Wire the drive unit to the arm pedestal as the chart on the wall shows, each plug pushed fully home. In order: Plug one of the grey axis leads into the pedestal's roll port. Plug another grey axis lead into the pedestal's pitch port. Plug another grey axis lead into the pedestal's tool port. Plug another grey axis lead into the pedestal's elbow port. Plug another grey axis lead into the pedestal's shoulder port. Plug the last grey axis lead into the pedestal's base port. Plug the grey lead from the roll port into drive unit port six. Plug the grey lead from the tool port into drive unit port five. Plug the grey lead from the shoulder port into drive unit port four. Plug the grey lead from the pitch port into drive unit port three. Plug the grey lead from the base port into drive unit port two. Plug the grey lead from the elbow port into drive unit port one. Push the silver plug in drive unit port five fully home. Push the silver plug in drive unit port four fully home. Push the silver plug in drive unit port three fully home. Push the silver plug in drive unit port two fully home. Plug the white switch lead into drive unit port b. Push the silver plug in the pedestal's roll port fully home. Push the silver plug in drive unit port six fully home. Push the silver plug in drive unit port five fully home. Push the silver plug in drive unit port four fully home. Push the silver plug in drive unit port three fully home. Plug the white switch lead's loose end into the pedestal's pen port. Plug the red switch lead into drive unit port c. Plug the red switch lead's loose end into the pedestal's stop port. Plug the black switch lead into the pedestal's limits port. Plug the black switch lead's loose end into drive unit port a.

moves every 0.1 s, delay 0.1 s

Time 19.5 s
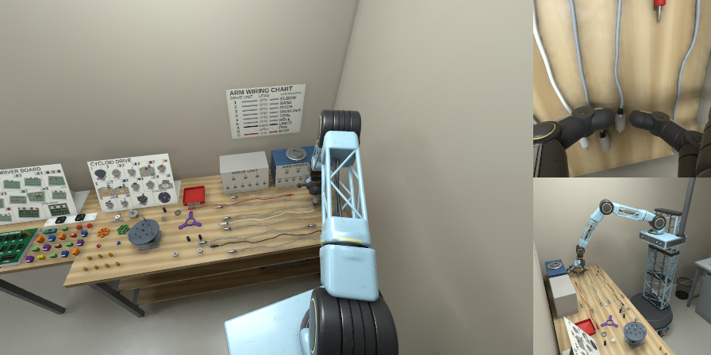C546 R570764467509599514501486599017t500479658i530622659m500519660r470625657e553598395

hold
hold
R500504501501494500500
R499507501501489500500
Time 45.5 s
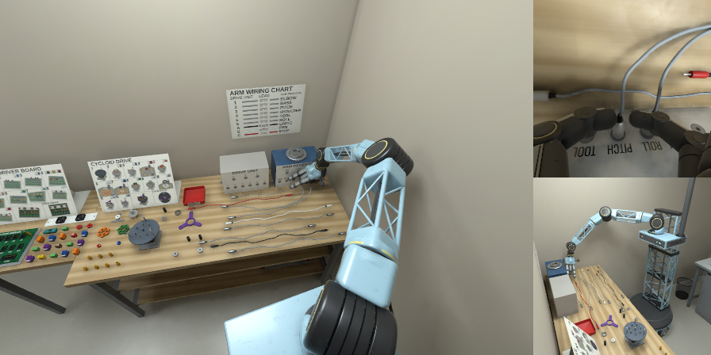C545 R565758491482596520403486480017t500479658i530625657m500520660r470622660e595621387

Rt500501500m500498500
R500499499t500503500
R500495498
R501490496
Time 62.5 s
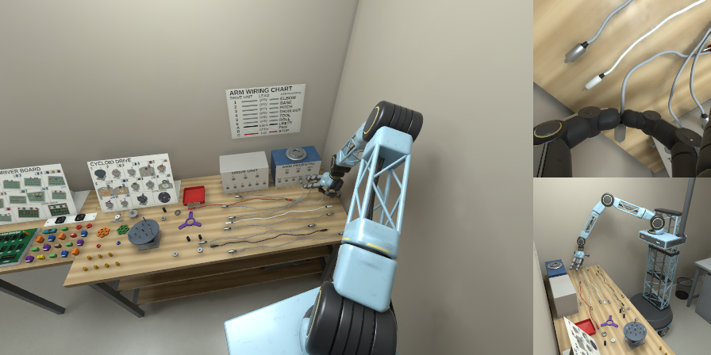C545 R584751463494598516411487544000t500486658i530622659m500509660r470626655e586588384

R496501507501480500500
R496502507502480500500
R497502507502480501500
R497502507502481501500
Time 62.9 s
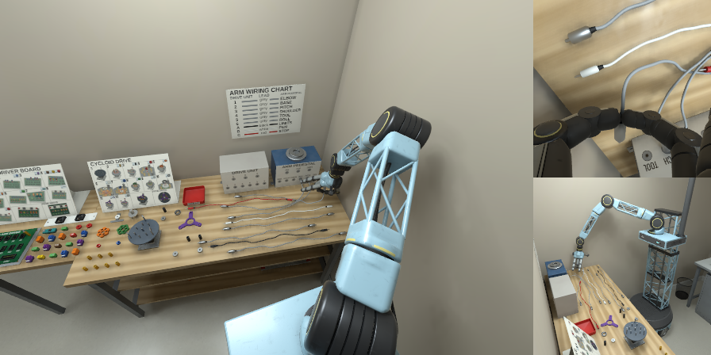C546 R582751466490598516403487521000t500486658i530622659m500509660r470626655e590591382

R497503507501481501500
R497503509501481500500
R497505510501482500500
R496510520502487500500
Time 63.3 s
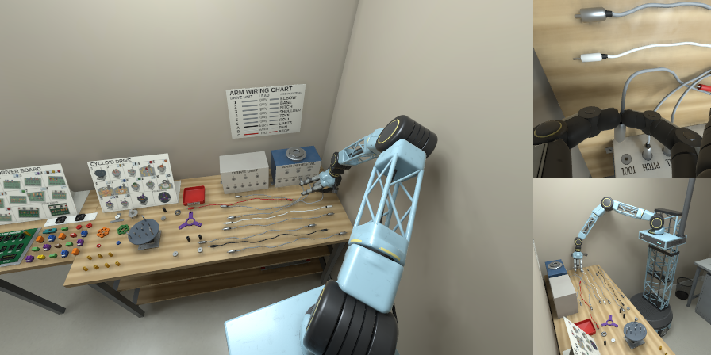C545 R581753469486598514401486494000t500486658i530622659m500509660r470626655e597598381

R494516530501493501500
R492517537
R493513535
R494506527
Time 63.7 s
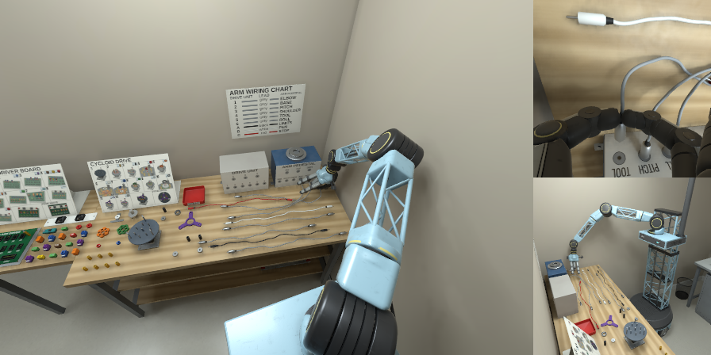C546 R578759482483598513402485484000t500486658i530622659m500509660r470626655e595614386

R496502520
R498500511
hold
hold
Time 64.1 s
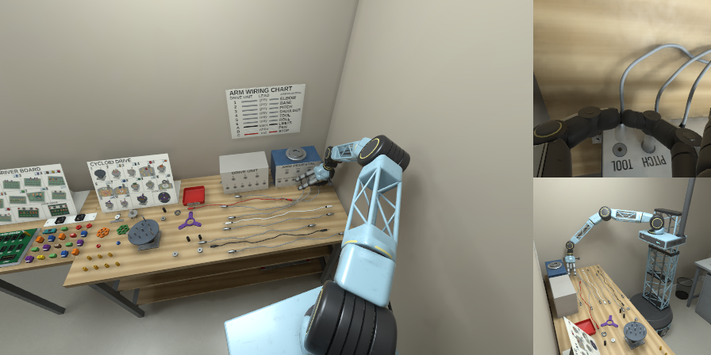C546 R577760488483598513402486484000t500486658i530622659m500509660r470626655e592619388

hold
hold
R499499504500499499500
R499497507500498499500
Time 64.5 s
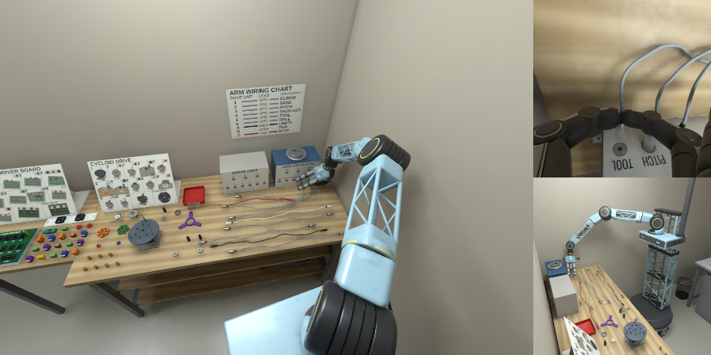C546 R577760488484598513402486484000t500486658i530622659m500509660r470626655e592619388

R498498508
R499499507
R499499506
R499500505
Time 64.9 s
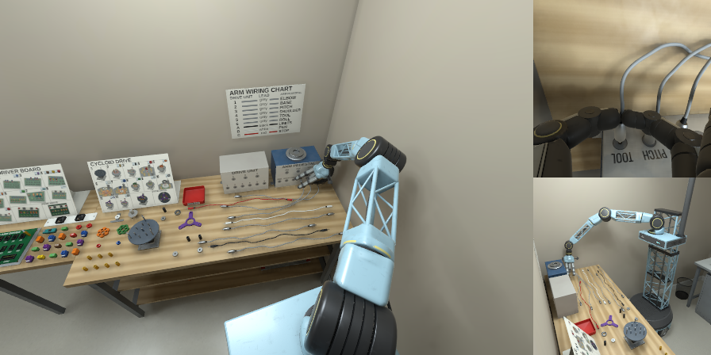C545 R577759491484598513402487483000t500486658i530622659m500509660r470626655e590621389

R499500503
hold
hold
R499499502502500501500
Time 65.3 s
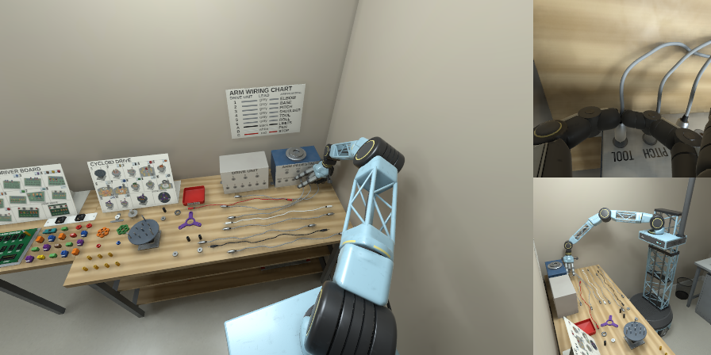C545 R577759492484598513402487483000t500486658i530622659m500509660r470626655e589622390

R499498504503499501500
R499497505504499501500i500506495
R497496506504499501500
R497496507i500504496
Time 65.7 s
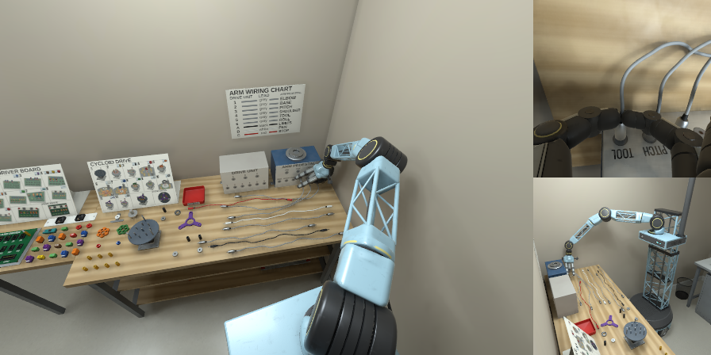C545 R577759493483597516403486482000t500486658i530625657m500509660r470626655e591621389

R497496509i500501499
R498497511502500500500
R497498510
hold
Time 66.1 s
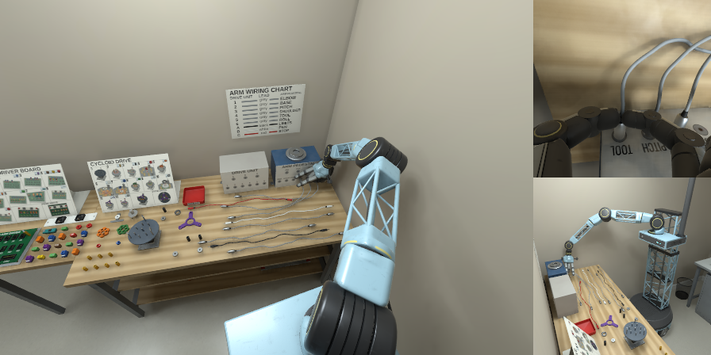C545 R576759494483597518403486481001t500485658i530627655m500509660r470626655e591621389

hold
R499499505t500500499i500498502m500503500r500498502
R500499501t500496499m500508500
R500500501t500492500m500512500
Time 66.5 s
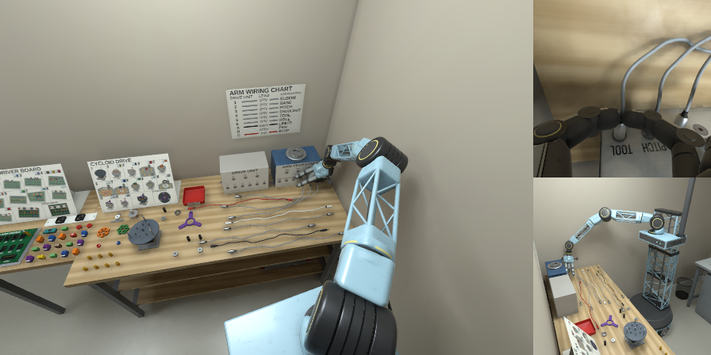C545 R576759494483597519403486481002t500485658i530626656m500511660r470626656e591621389

Rt500492499m500510500
Rt500495500m500504501
Rt500499500
Rm500498500
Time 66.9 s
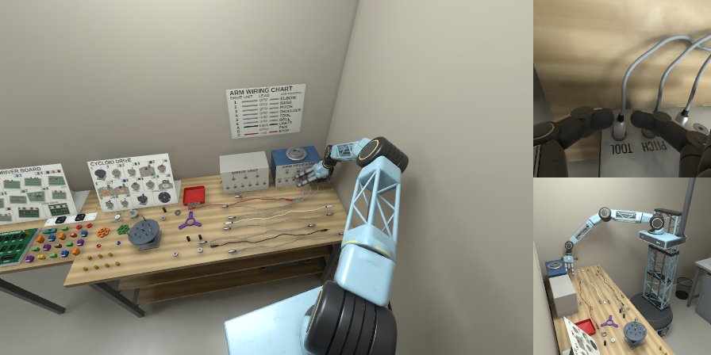C545 R576759494483597519403486481019t500478658i530625657m500520660r470624657e592621388

R500499499
R500495498
R501489496
R502482490
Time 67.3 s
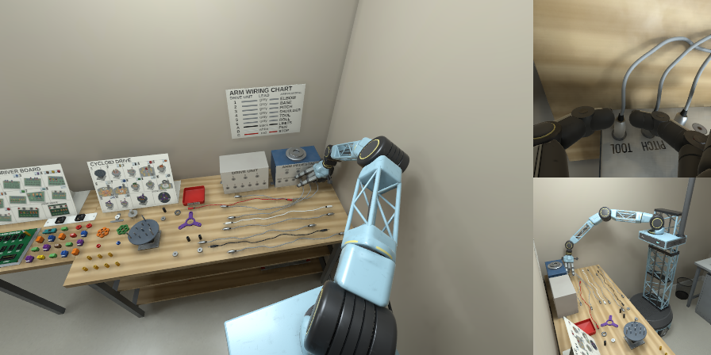C546 R576758493483597519403486481017t500478658i530625657m500519660r470624657e592620388

R503479483
R504485471
R506494461
R507500456499502501500
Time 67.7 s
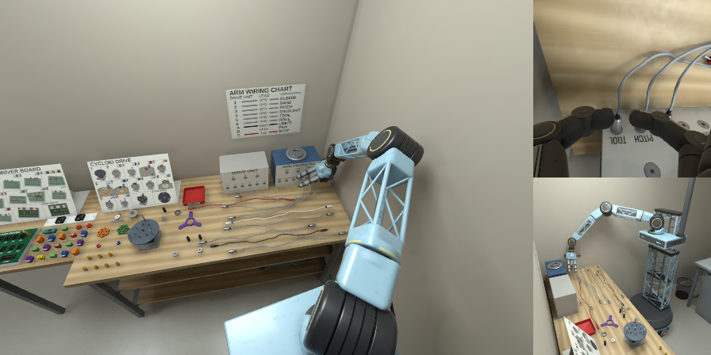C545 R578751485483597519403487481017t500478658i530625657m500519660r470624657e596609385

R506500459498506501500
R504500472498512500500
R501500485497517500500
R499500493497519500500
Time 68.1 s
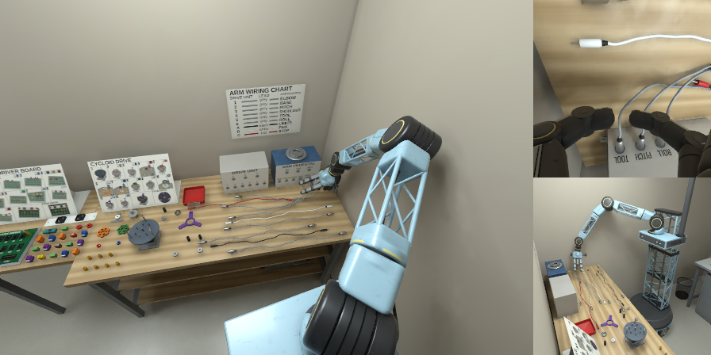C545 R580751471485597520401486496017t500478658i530625657m500519660r470624657e598596381

R500500494497520500500
R501500494497520500500
R501500493497520500500
R500500494497520500500
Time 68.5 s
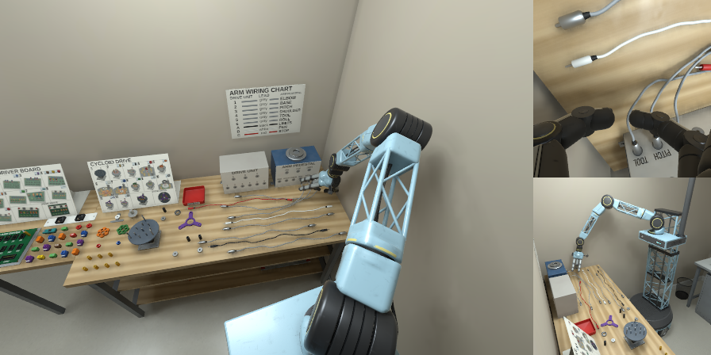C545 R580751469490597520403485521017t500478658i530625657m500519660r470624657e592592382

R500500494498520499500
R500499494498520499500
R499499494497520500500
R500500493497520500500
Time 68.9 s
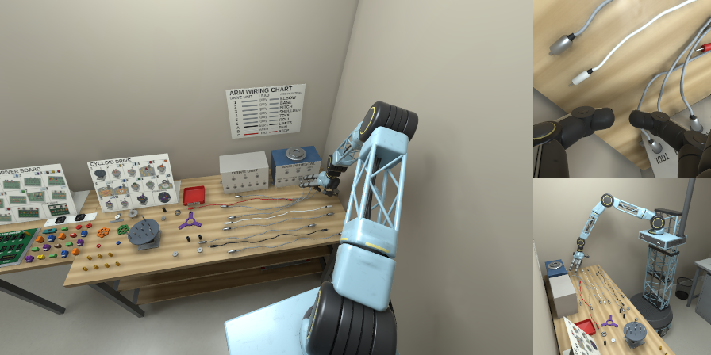C545 R581751466496598519413487548017t500478658i530625657m500519660r470624657e582588385

R500500493497520500500
R500500494498519499500
R500499494498519499500
R500500494497520500500
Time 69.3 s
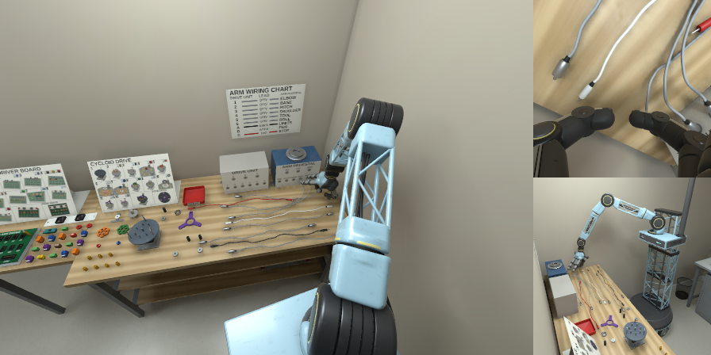C545 R581751463501599517430488571017t500478658i530625657m500519660r470624657e573586387

R501500494497520500500
R501500494497520500500
R500500494498520499500
R500500494498520499500
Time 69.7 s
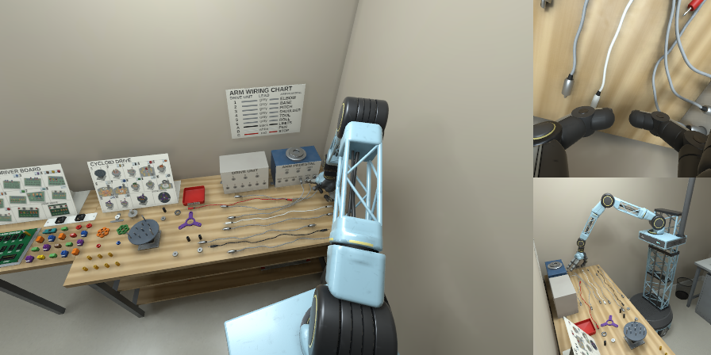C545 R581751461505599512457491590017t500478658i530625657m500519660r470624657e563585390

R499500493497519500500e476501505
R501500489497518500500e480499503
R502501483498516500500
R504505468
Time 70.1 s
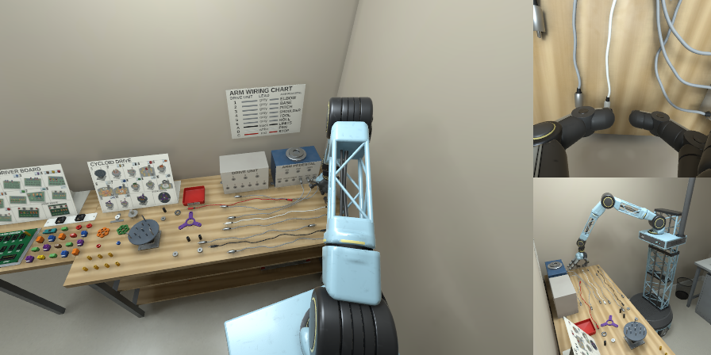C546 R582751457507599508479494598017t500478658i530625657m500519660r470624657e556585391

R505511457499503500500
R505520460
R503527472
R501527484
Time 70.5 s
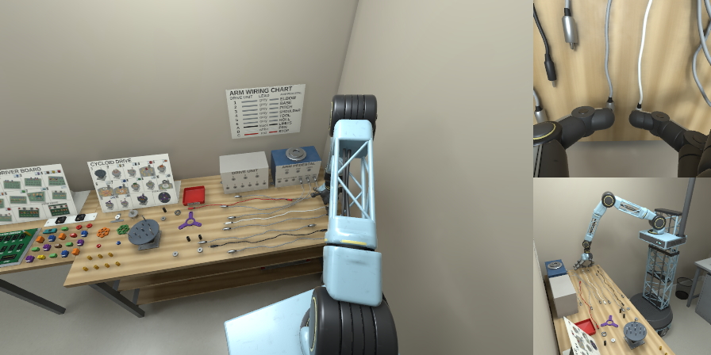C545 R583757443507599507484495599017t500478658i530625657m500519660r470624657e558583390

R501521490
R501511496
R501504498
hold
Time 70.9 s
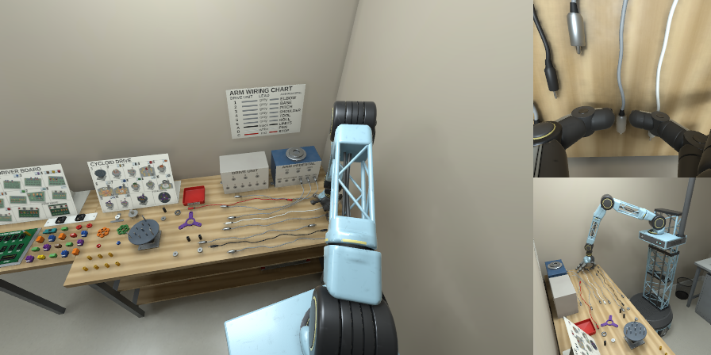C545 R584764439507600506484495599017t500478658i530625657m500519660r470624657e560588392

hold
hold
R500507501
R501514503500501500500
R503515502
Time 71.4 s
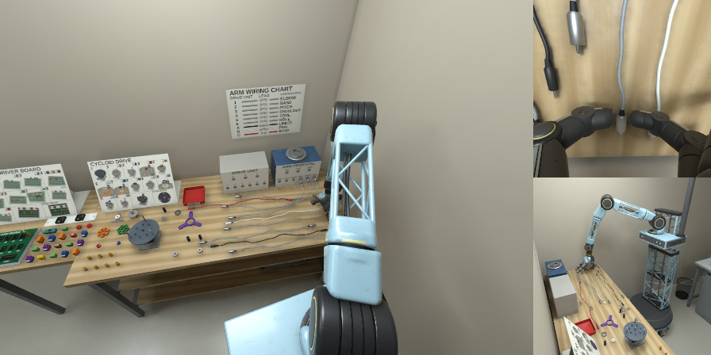C545 R584766439507600506484495599017t500478658i530625657m500519660r470624657e560591393

R504510502
R503505500
hold
R500500500
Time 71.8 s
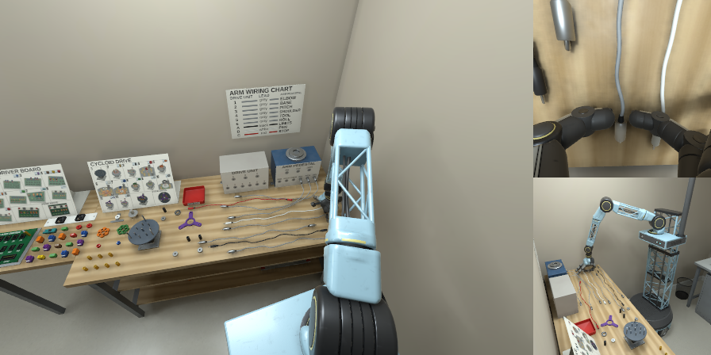C545 R585770440507600506485495599017t500478658i530625657m500519660r470624657e561594393

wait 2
Rt500503500m500497500
Rt500505500m500495500
hold
Rt500504500m500495500
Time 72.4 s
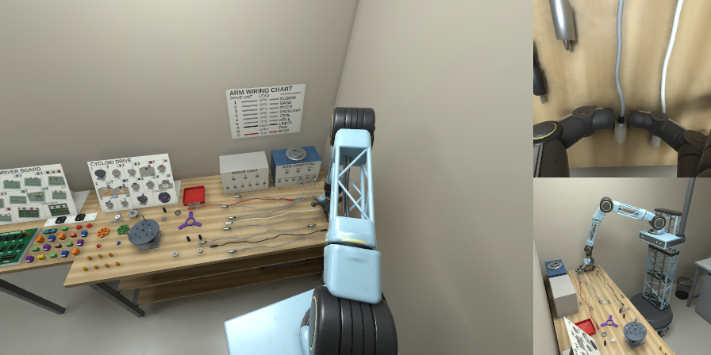C545 R585770440508600506485495599013t500480658i530625657m500517660r470624657e561594393

Rt500504500m500495500
Rt500504500m500495500
Rt500504500m500495500
Rt500504500m500495500
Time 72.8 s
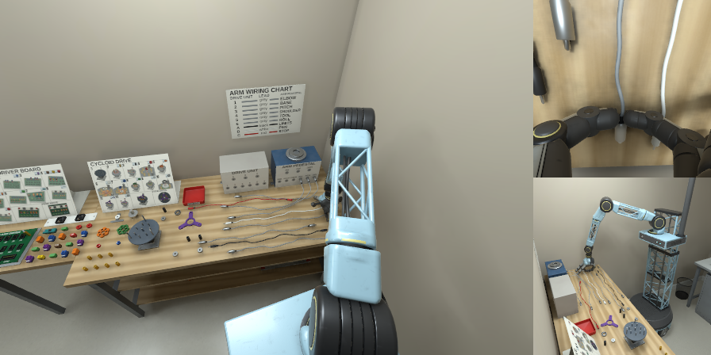C545 R585770440508600506485495599003t500485658i530625657m500511660r470624657e561594393

Rt500503498m500495497
Rt500503497i500498502m500494496r500497502
Rt500504497i500497503m500493496r500496503
Rm500494497r500495504
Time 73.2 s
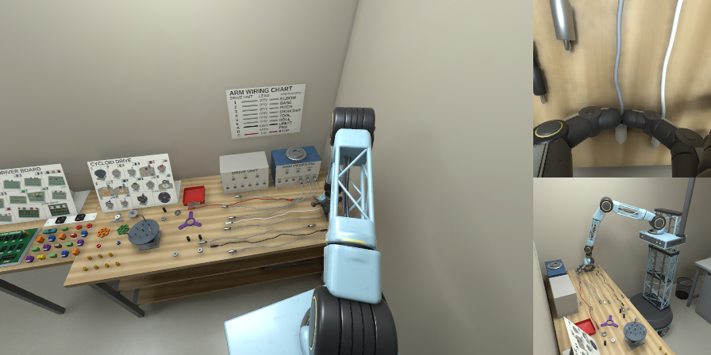C545 R585770440508600506485495599000t500486658i530625657m500510660r470624658e561594393

Ri500497502r500496503
hold
Ri500499501r500498502
Ri500497502
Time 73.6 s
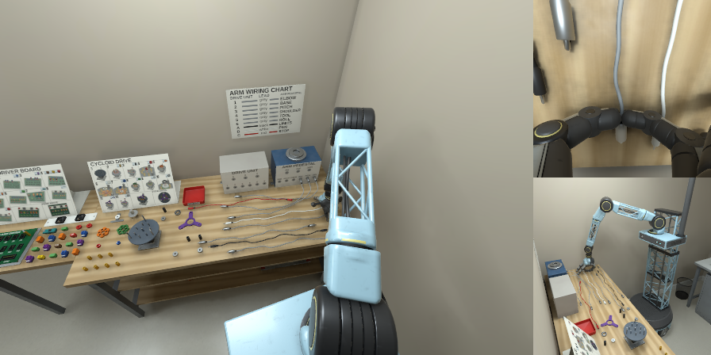C545 R585770440508600506485495599000t500486658i530620661m500509660r470618662e561594393

R500499500
R500497500
R500494500
R500490500
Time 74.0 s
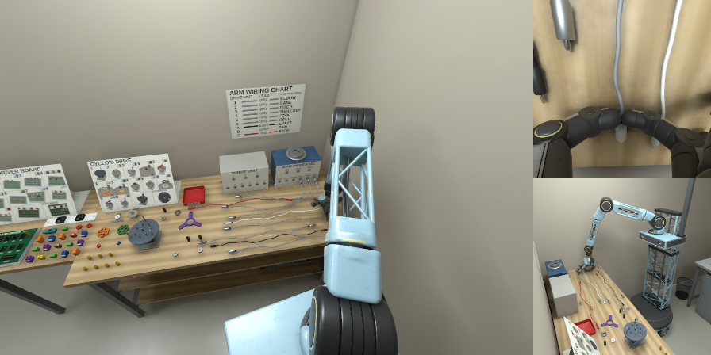C545 R585769440508600506485495599000t500486658i530617663m500509660r470618663e561593393

R500487500
R500485500
R500487500
hold
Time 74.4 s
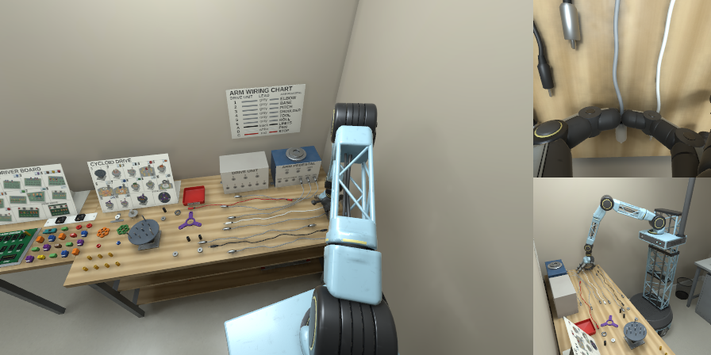C545 R585764440508600507485495599000t500486658i530617663m500509660r470618663e561588391

R500498499
hold
hold
R496491502500495499500
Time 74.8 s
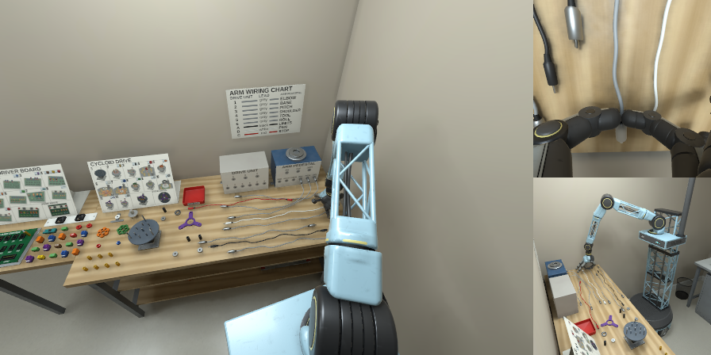C546 R585763440508600506485495599000t500486658i530617663m500509660r470618663e561587391

R492483504500489498500
R489479506500484498500
R488482507499482498500
R486487509499481498500
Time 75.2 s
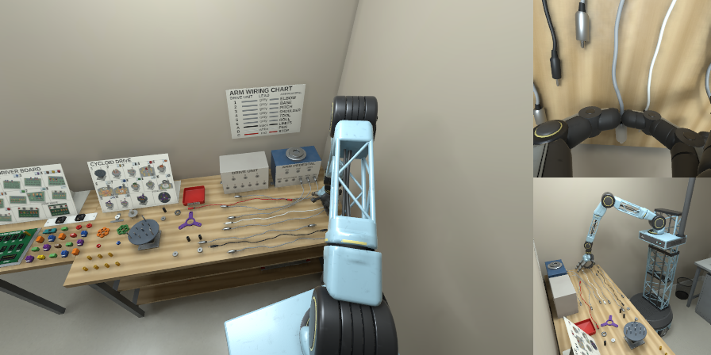C545 R583757441509599507472495596000t500486658i530617663m500509660r470617663e559583390

R482490511499481498500
R480494510499481498500
R481496511499481498500
R481498511499481498500
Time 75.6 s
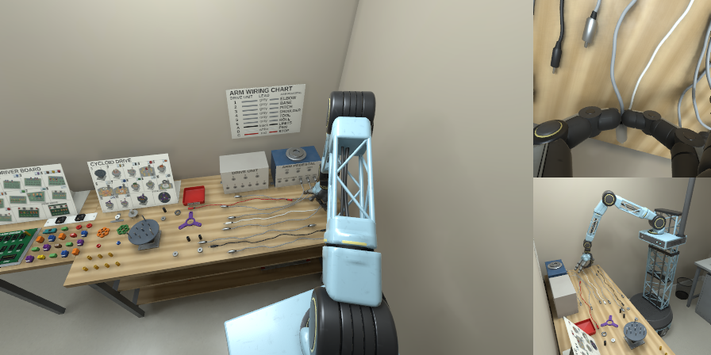C545 R575753446509599509444498583000t500486658i530617663m500509660r470617663e554580389

R481499512500481498500
R480500512500481498500
R481501511500481498500
R481501511499480498500
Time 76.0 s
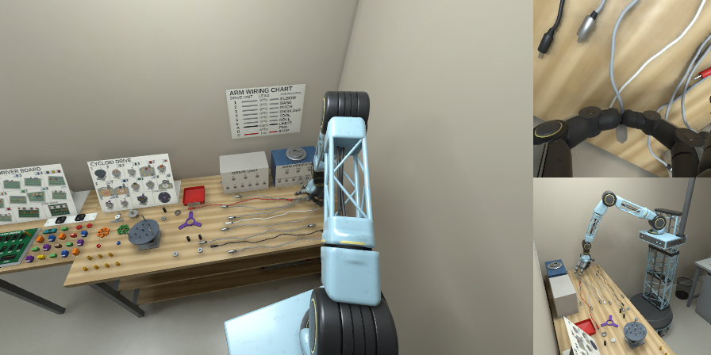C545 R567753451510599510424501565000t500486658i530617663m500509660r470617663e550581390

R481501511499480498500
R480501512500481498500
R481502513500481498500
R482502513500481498500
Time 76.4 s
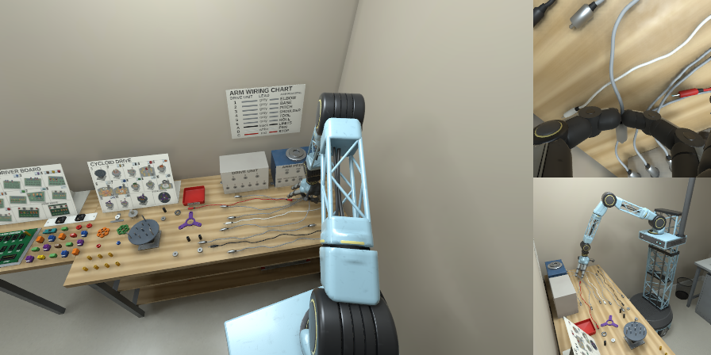C545 R559753455509599512409504541000t500486658i530617663m500509660r470617663e548583391

R483502514500481498500
R483503515500481498500
R484504515499481498500
R486504517500480498500
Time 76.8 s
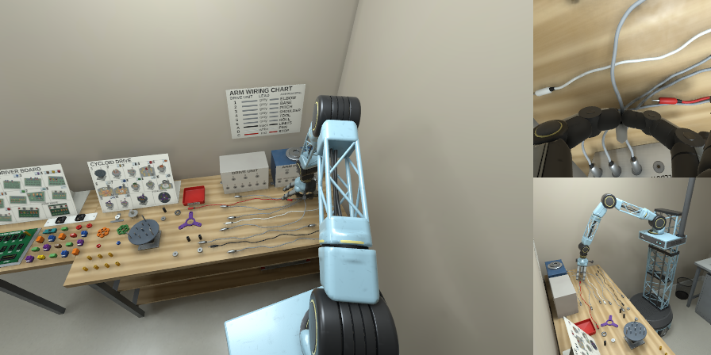C545 R553754460509599514402506518000t500486658i530617663m500509660r470617663e547585392

R488504518500481498500
R490506521500483498500
R492509526500486498500
R494509530500491499500
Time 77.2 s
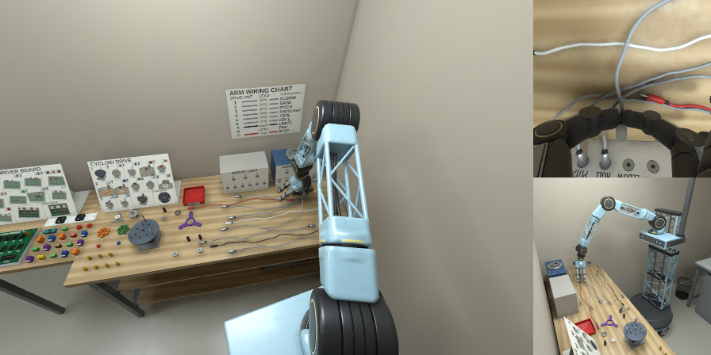C545 R548756468508599515401510492000t500486658i530617663m500509660r470617663e548590394

R494508532
R495504528
R497502521
R499500510
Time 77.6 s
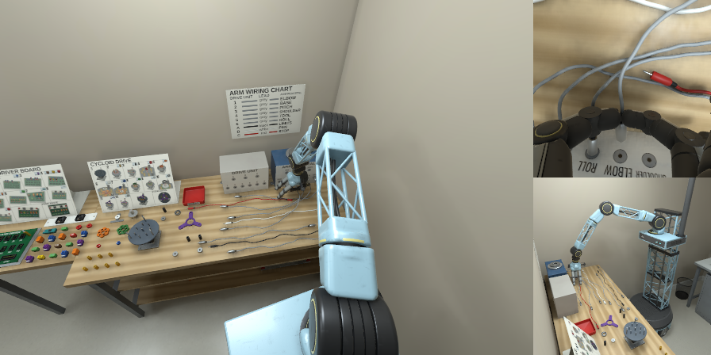C546 R545760481508599515402511484000t500486658i530617663m500509660r470617663e550602397

R499499503
hold
hold
hold
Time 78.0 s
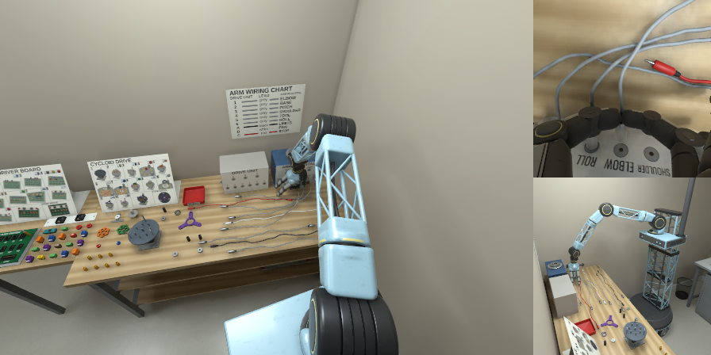C545 R545760483508599515402510484000t500486658i530617663m500509660r470617663e550602397

R500498504
R499497507
R498497508
R499499506
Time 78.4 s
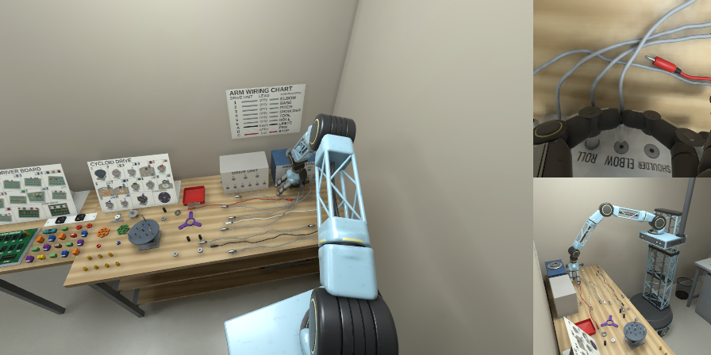C545 R545759484508598515402511484000t500486658i530617663m500509660r470617663e550603397

R499500505
R500500505
hold
hold
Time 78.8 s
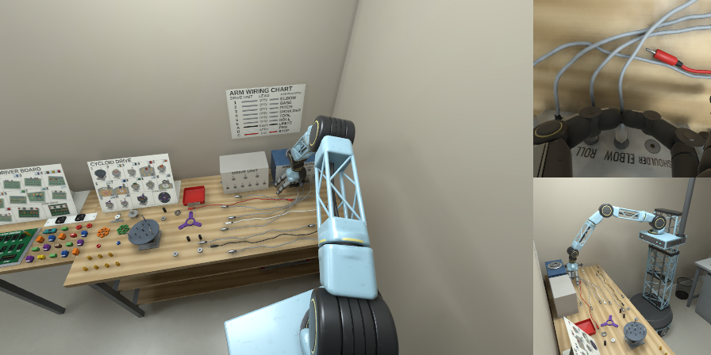C545 R544759486508599515402510484000t500486658i530617663m500509660r470617663e550605398

R499499501501499500500
hold
hold
hold
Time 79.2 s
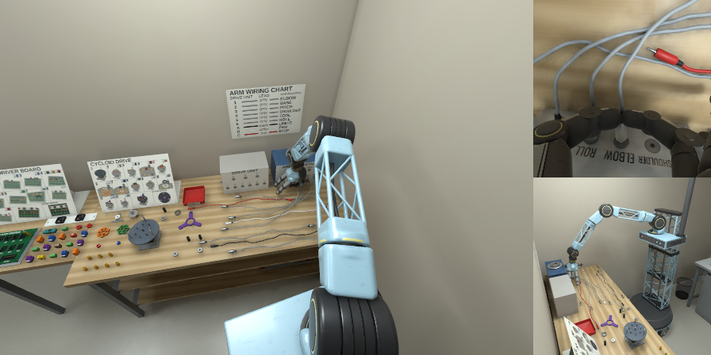C545 R544759486508598516402511483000t500486658i530617663m500509660r470617663e550604398

R499498503501499500500
R498497504502499501500
R497496505503498501500
R497496506503498501500
R497496508503498500500
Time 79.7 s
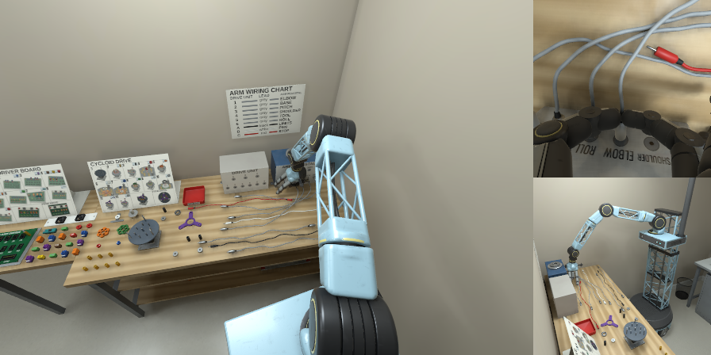C545 R544759487507598518402510482000t500486658i530617663m500509660r470617663e550604397

R496497509
R496497510
R497498509
hold
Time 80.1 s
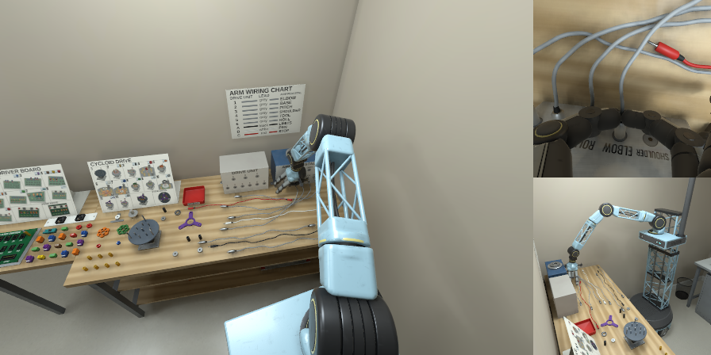C545 R543758488507598520402511481000t500486658i530617663m500509660r470617663e550603397

hold
R499499505
R500499501t500501499i500502499m500498498r500501499
R500500500t500496499i500505496m500505499r500505496
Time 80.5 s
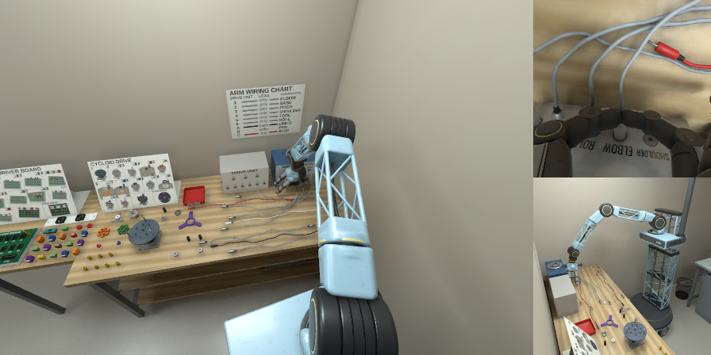C545 R543758488507598520402511481000t500486658i530617663m500509660r470617663e550603398

Rt500493500i500507495m500509500r500507494
Rt500492501m500510501
Rt500493501m500507501
Rt500497500i500501499m500503500
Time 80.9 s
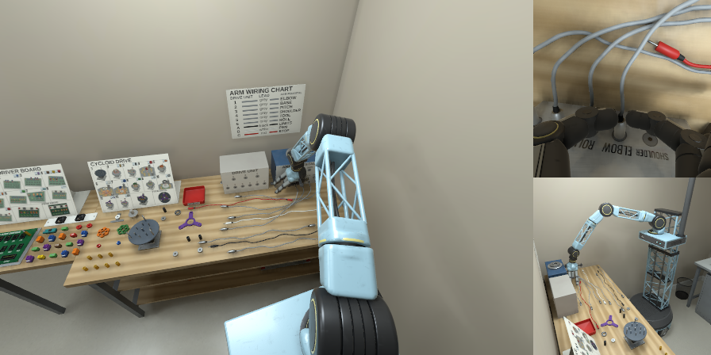C545 R543758488507598521402511481014t500480658i530624657m500518660r470624658e550603397

R501499499
R501495498
R501489496
R501482491
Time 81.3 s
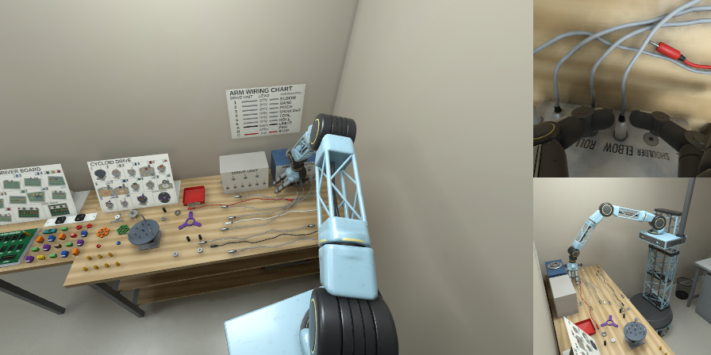C546 R544757487507598521402511481017t500479658i530625657m500519660r470624657e550602397

R502479484
R504486471
R506494461
R507500452
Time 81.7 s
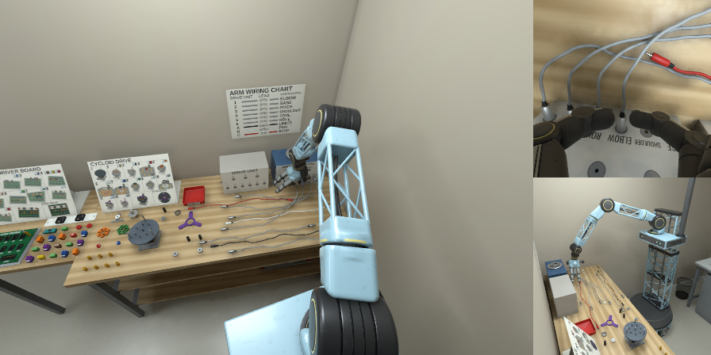C545 R545751481507598521402511481017t500478658i530625657m500519660r470624657e550592394

R508500450499502500500
R506500459499508501500
R503500473499515502500
R502500481499519503500
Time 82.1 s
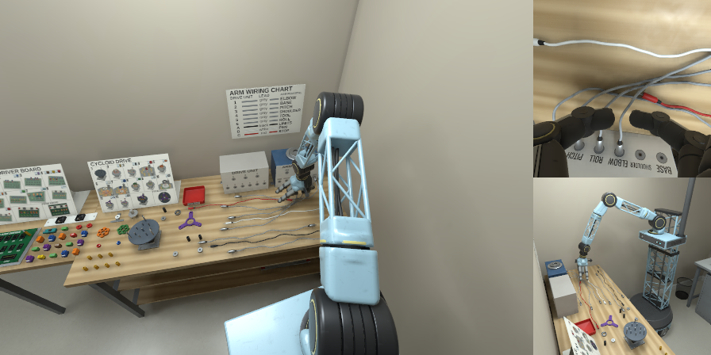C545 R547750463507598521402510485017t500478658i530625657m500519660r470624657e547581391

R502501482500520503500
R502500482500519502500
R502500482499519502500
R502500482499519502500
